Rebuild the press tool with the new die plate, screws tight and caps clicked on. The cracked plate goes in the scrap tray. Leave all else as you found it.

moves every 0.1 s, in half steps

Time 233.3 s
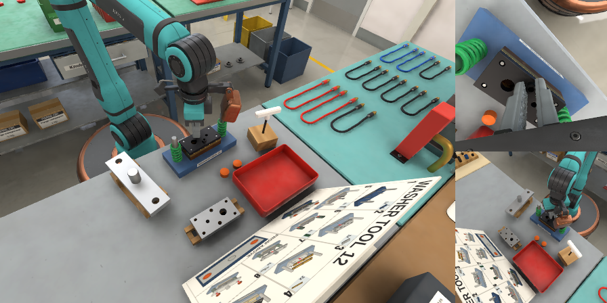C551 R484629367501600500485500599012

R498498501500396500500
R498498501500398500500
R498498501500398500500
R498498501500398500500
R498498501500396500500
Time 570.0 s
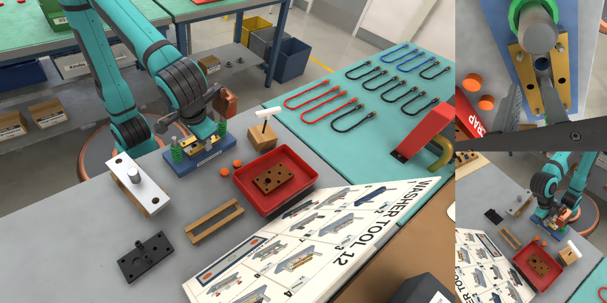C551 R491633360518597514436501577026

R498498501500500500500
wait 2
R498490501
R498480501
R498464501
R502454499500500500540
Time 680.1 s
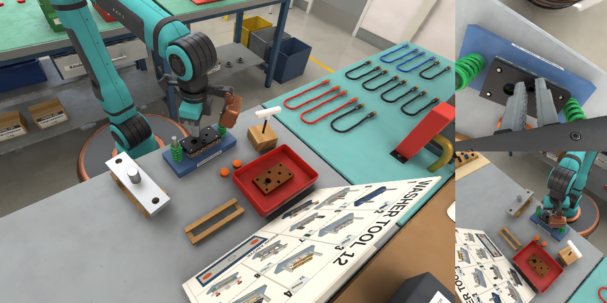C551 R484628367500600500518500598012

R498498501500500500497
hold
hold
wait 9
R498498501500508500500
R498498501500536500500
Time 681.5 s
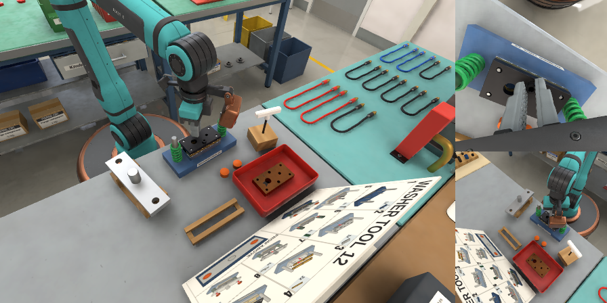C551 R484628367500600500518500598012

R498498501500568500500
R498498501500592500500
R498498501500602500500
R499498503500604500500
R499498503498604501500
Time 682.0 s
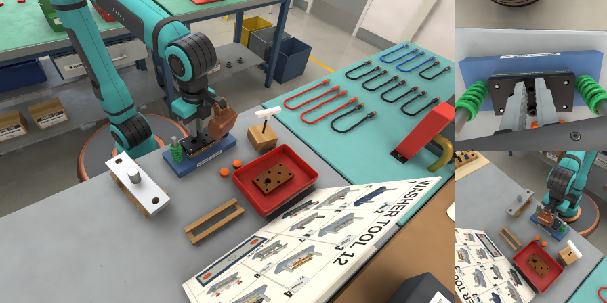C551 R484628367500600501570499571012

R499498503498602501500
R499498503498602501500
R499498503500602500500
R498498501500604500500
R498498501500604500500
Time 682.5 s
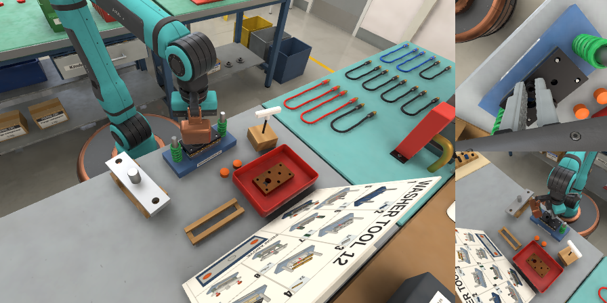C551 R484628367500600500600500505012

R498498501500604500500
R498498501500602500500
R500498500500602500500
R500498500500602500500
R500498500500604500500
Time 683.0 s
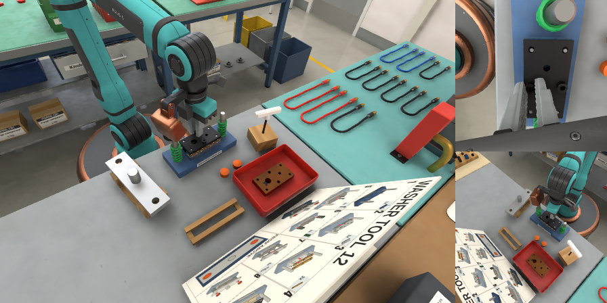C551 R484628366500600500576500435012

R500498500500604500500
R499498503500604500500
R499498503500602500500
R499498503500602500500
R499498503501596502500
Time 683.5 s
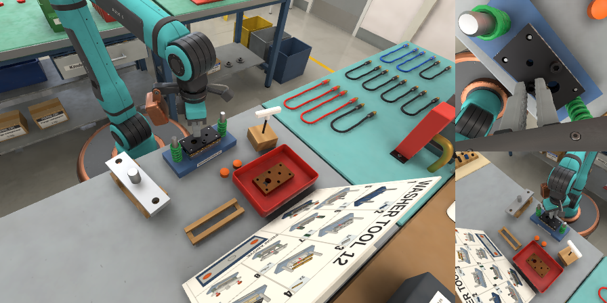C551 R484628366500600500519500402012

R499498503500566500500
R499498503502534499500
R499498503502510499500
hold
hold
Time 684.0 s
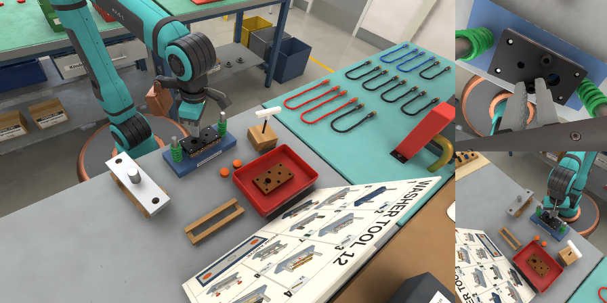C551 R484628366500600500482500402012

R498498501500500500509
hold
hold
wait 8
R499498503500494500500
R499498503500472500500
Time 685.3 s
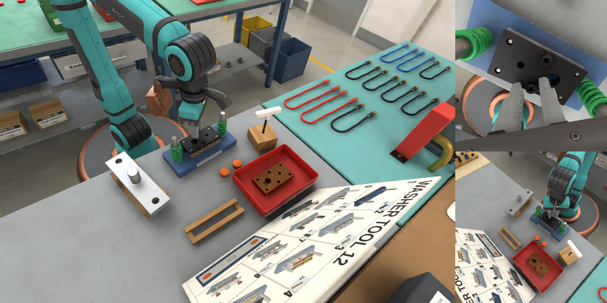C551 R484628366500600500482500402021

R499498503500446500500
R498498501500428500500
R498498501500422500500
R498498501499420498500
R498498501499420498500
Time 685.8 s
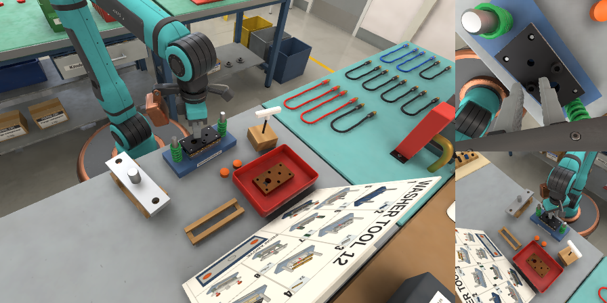C551 R484628366500600500523500403021

R498498501499420498500
R498498501500420500500
R500498500500420500500
R498498501500420500500
R498498501500420500500
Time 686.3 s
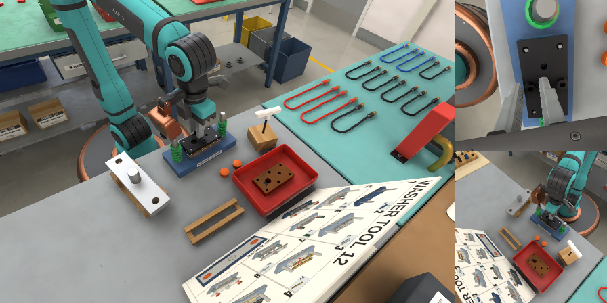C551 R484628366500600500576500435021

R498498501499420498500
R499498503499420498500
R499498503499420498500
R499498503498420501500
R498498501498420501500
